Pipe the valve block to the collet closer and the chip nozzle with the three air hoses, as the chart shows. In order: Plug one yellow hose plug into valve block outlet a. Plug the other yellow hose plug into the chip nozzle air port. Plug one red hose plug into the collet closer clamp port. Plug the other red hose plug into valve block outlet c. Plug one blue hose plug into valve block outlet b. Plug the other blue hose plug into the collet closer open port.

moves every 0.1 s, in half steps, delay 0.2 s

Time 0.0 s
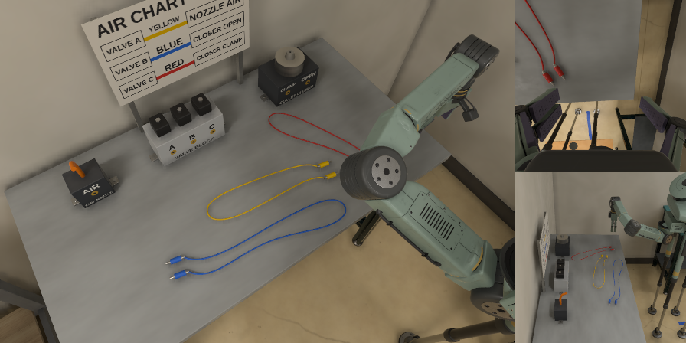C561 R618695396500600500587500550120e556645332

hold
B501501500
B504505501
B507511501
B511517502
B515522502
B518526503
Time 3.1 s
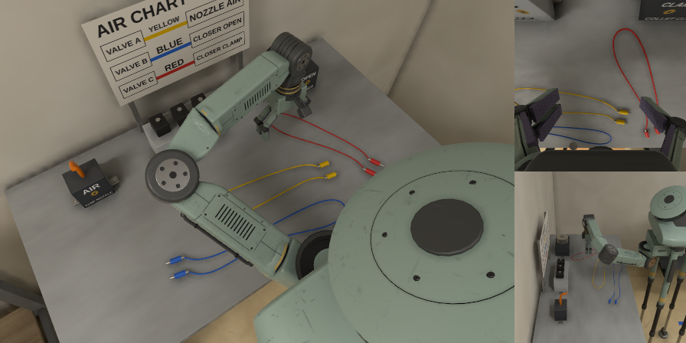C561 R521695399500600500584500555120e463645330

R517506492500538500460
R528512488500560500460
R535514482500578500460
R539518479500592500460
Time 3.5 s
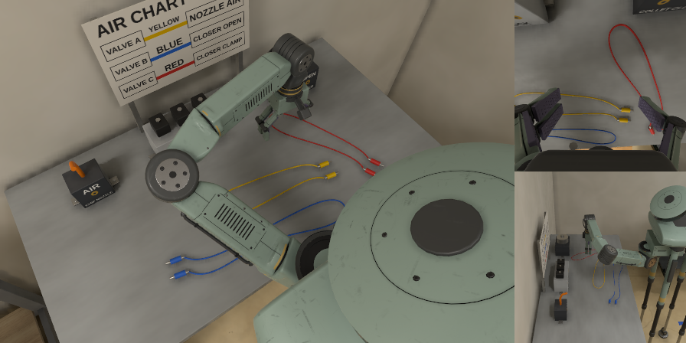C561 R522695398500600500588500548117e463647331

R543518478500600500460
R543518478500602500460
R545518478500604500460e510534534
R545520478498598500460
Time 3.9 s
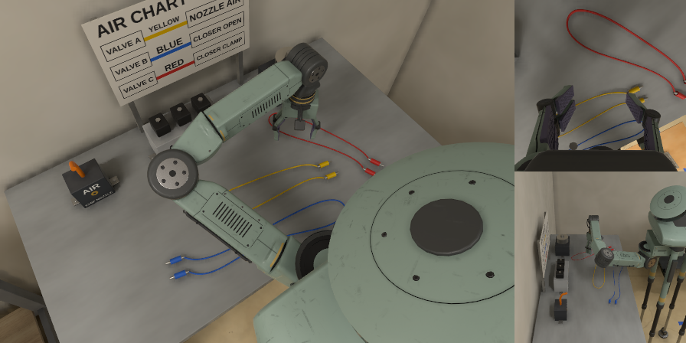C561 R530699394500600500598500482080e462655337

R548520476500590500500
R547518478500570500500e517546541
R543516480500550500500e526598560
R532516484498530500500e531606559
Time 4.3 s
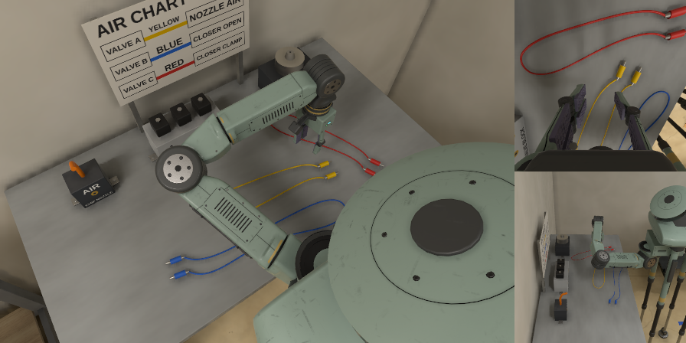C561 R539702390500600500568500427048e464662344

R524514489498514500500e522556533
R515506492e507504509
Re502496502
R500502498500500500500
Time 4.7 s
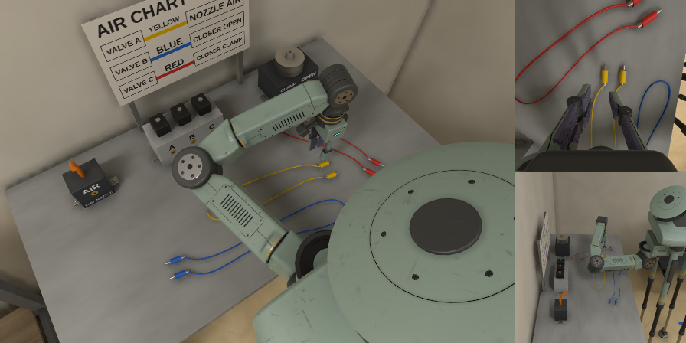C561 R547706386500600500541499409031e469678353

hold
R500500500
hold
hold
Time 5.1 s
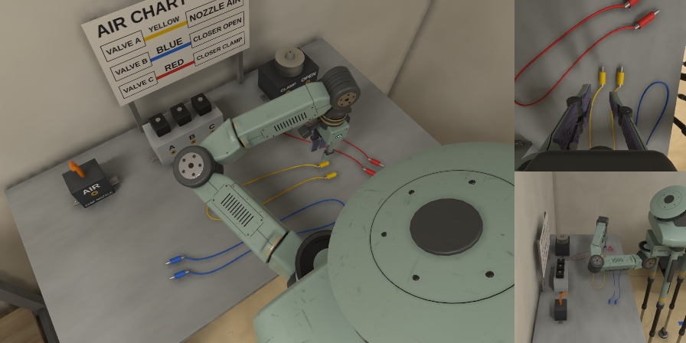C561 R548706385500600500541500409031e470678354

R500504500500500500495
R502516498e495490493
R506534499e493488491
R506548497e493506493
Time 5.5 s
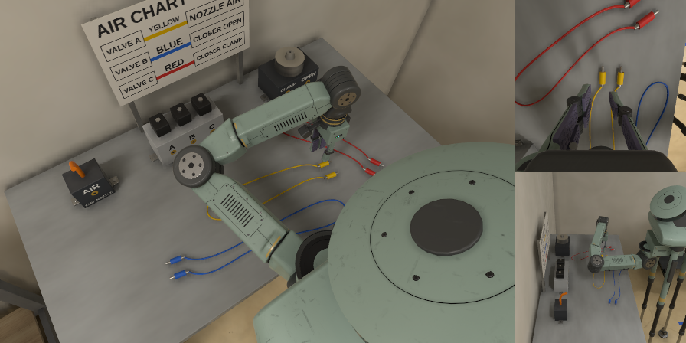C561 R548706385500600500541500409029e470677354

R506556497e495506493
R504552499e491504491
R502542500
R502528498
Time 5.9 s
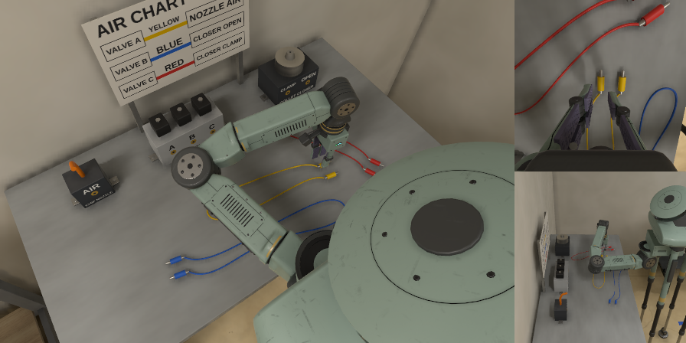C561 R549715384500600499541500409026e468677352

R502516500
R500506500
hold
hold
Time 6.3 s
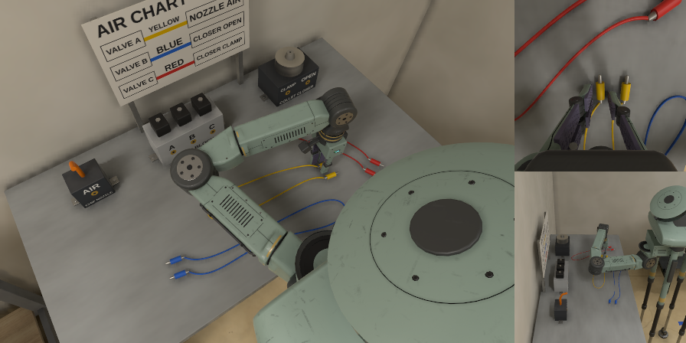C561 R550722384500600500541500409026e468679352

R500500500500500500481
hold
R500502500
hold
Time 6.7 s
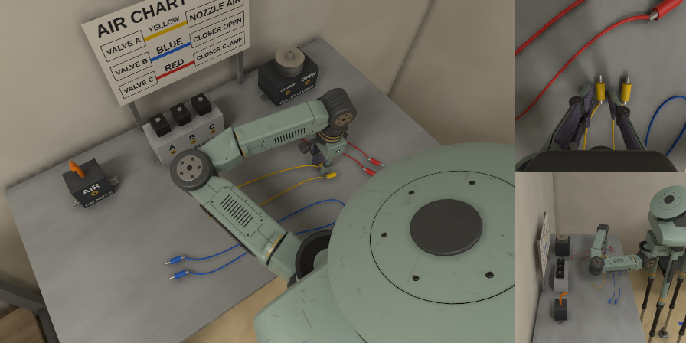C561 R550722384500600500541500409024e468679351

hold
hold
hold
hold
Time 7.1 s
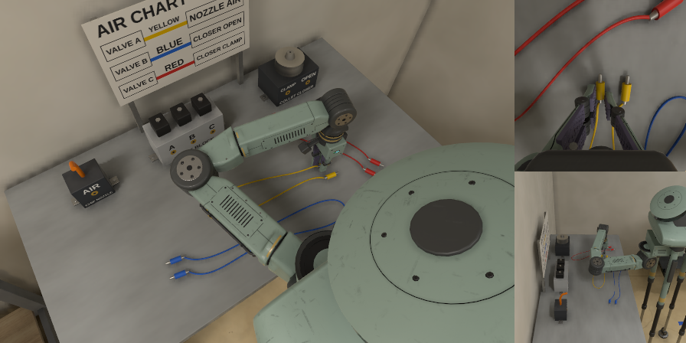C561 R550722384500600500541500409013e468679351

hold
hold
R502480500
R498456500500498500500
R480434497500490500500
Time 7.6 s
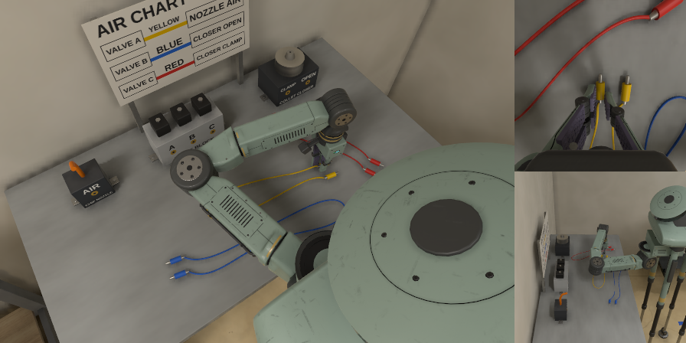C561 R550722384500600500541500409012e468679351

R457430492500476500500e474430454
R419446485500456500500e449434416
R392472478500440500500e437468395
R378492476498432500500e436498387
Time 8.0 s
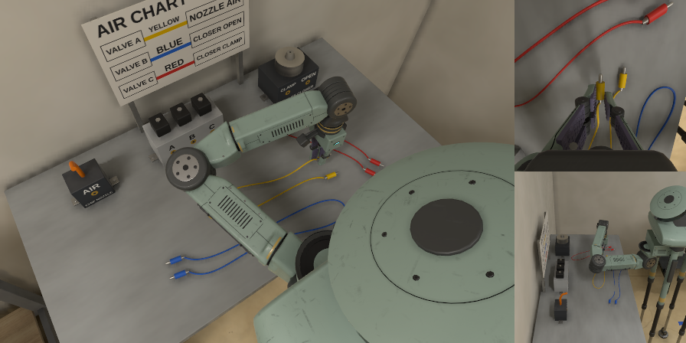C561 R546711384500600500548500412012e465671347

R376500475498430500500
R374502477500430502500
R376502477500432502500e470470375
R372500479500430502500e480462374
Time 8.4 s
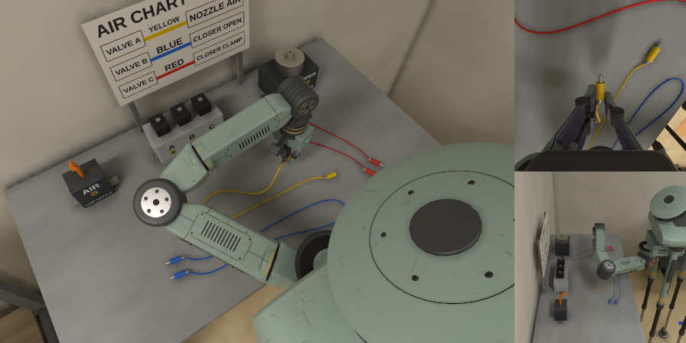C561 R522707379501600500582499443012e453667324

R374498477500430502500e489478390
R376498477500430500500e493498404
R378500480500432500500e499498419
R378504480500432502500
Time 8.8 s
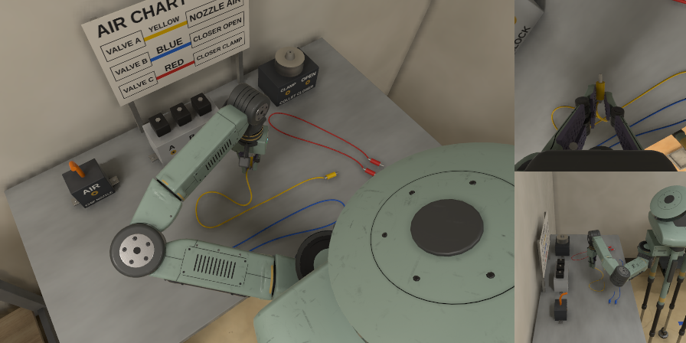C561 R495707374500600500600500490012e448663299

R385506483500438502500
R398508490498446502500
R415510499500458502500
R437518516500474502500
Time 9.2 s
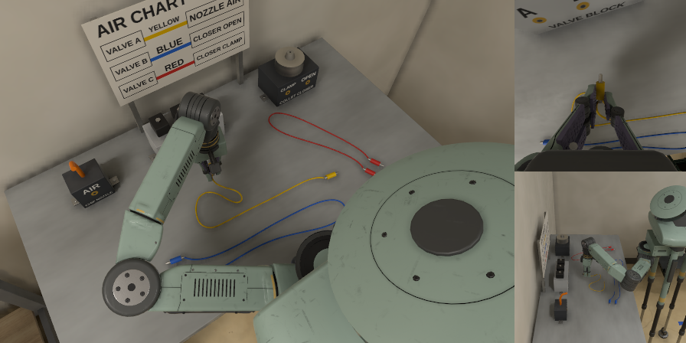C561 R473708370501600500595499532012e448663284

R450524530500484502500
R465522536
R475516533
R484506526502500500500
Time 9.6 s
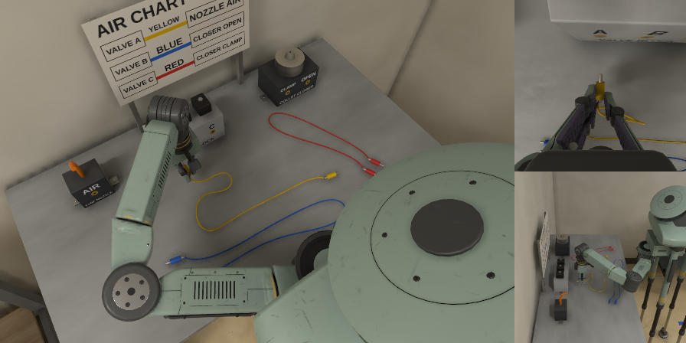C561 R456711372501600500582500557012e447665284

R489502521
hold
R497500504
hold
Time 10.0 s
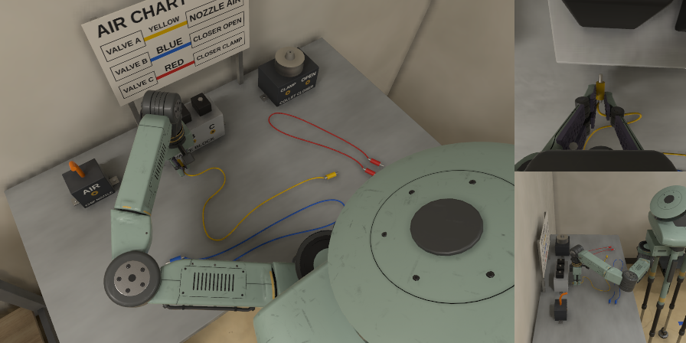C561 R452713378501600500581500558012e447666289

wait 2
R500500502
R499498506
R499498510
R496498512
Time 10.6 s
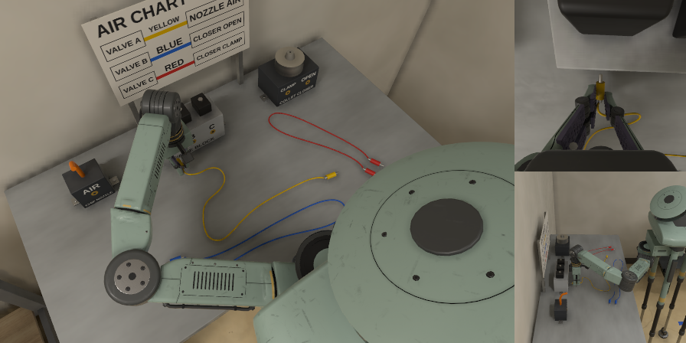C561 R451713379500600500581500558012e447666289

R494500511
R493500509
R493500509
R495498509
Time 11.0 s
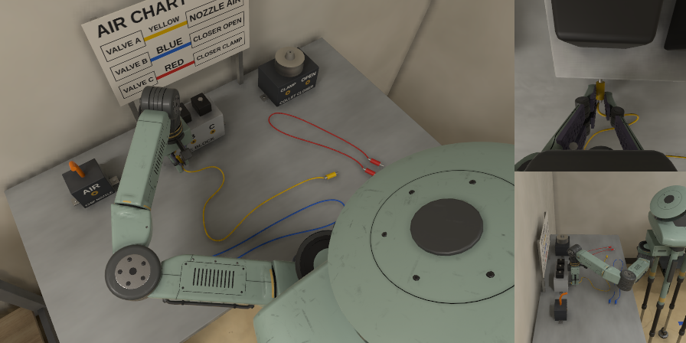C561 R450713381500600500582500558012e447665292

R495500509
R495500509
R492500511
R492500513
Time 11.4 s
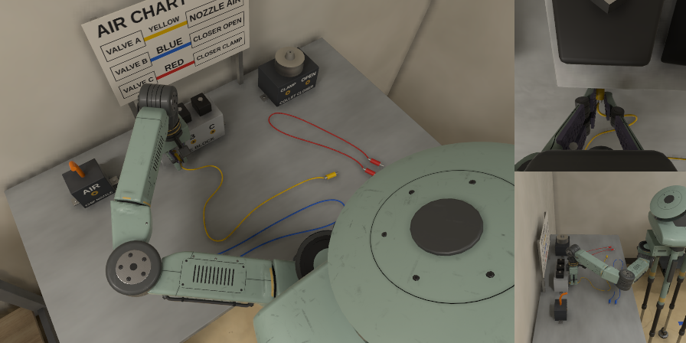C561 R449713382500600500581500558012e447665293

R492500511
R490500515
R490500517
R490500517
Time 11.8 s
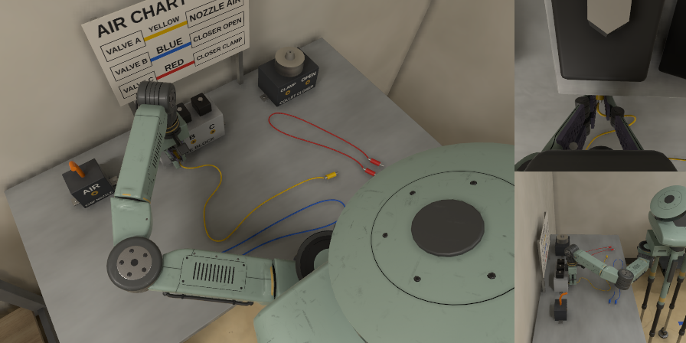C561 R448713384501600499581500558012e447665295

R490500517
R500502502500500500500
R500500502504500503500
hold
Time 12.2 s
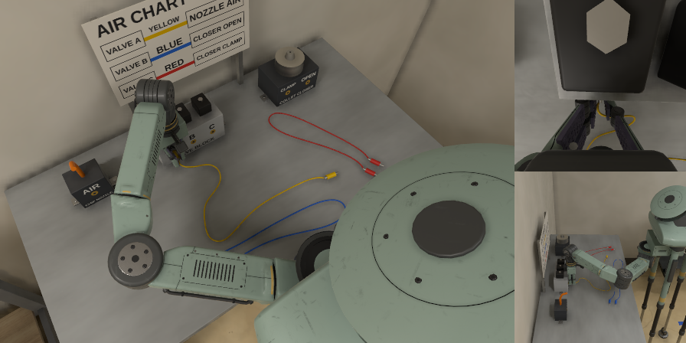C561 R448713385502600498582500558013e447665297

hold
hold
hold
R502498502
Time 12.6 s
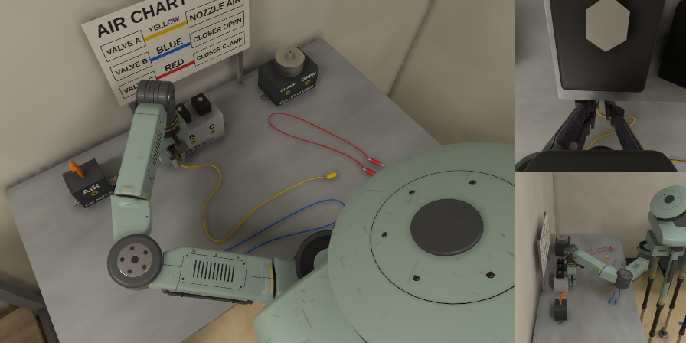C561 R448713385501600499582500558012e447665296

R502498502504500501500
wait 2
R502498500
R502498498
hold
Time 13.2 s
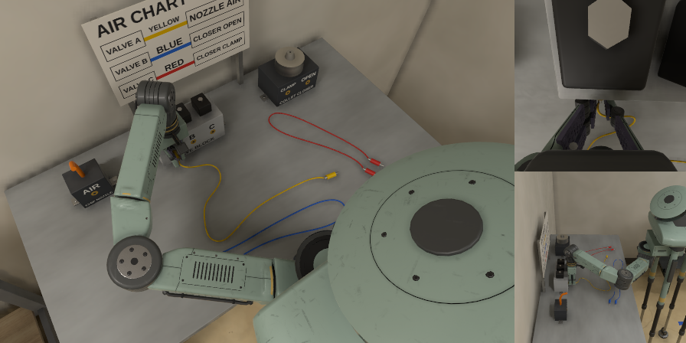C561 R448713385500600500581500558012e447666295

R502498498500500500500
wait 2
R502498498500500500517
R502498500
hold
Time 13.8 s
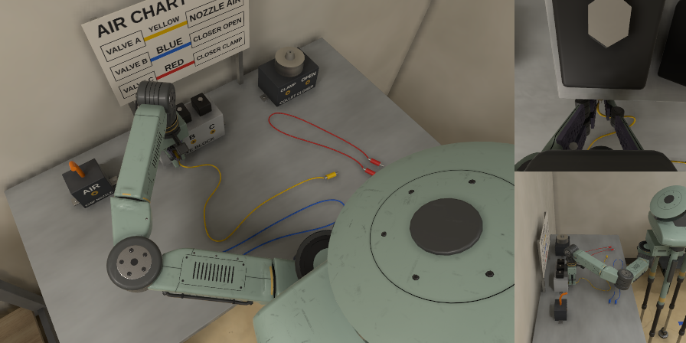C561 R448713385500600500581500558012e447666295

hold
R500500500
hold
hold
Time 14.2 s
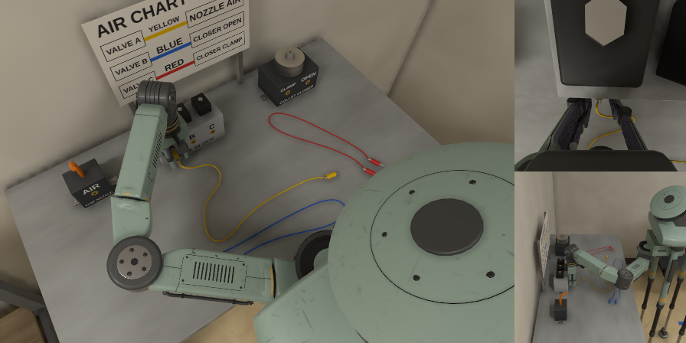C561 R448713385500600500581500558030e447665295

hold
R505480493
R512462483500502500500
R533458462500506500500
R558468445500514500500
